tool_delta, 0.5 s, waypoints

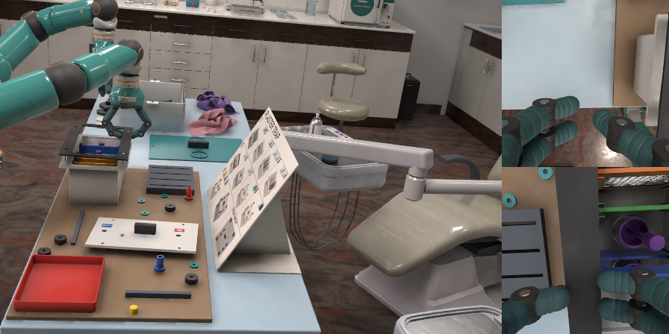R -284 574 1584, 0 100 -1, -99 0 -12, 20, tips 0 -20 131, 12 17 131, -12 17 131. L -383 493 1753, 0 100 0, 4 0 -100, 11, tips 0 15 146, 12 -13 146, -12 -13 147. Base. Camera 720, 4 37 93, 99 -10 0

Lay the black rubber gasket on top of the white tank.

R500500514501499501486t500519488i500485491m500485491 L500501501500499500500t500500500i500500500m500500500 B500500500
